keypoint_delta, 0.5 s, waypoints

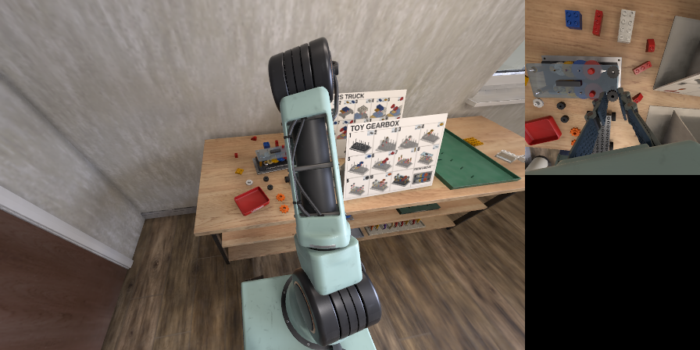R 154 501 622, 0 100 1, 86 -1 52, 23. Base. Head -8 48. Camera 604, 0 74 67, 100 0 0

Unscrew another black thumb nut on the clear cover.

R501500501535500491464500507 B500500500 E501499
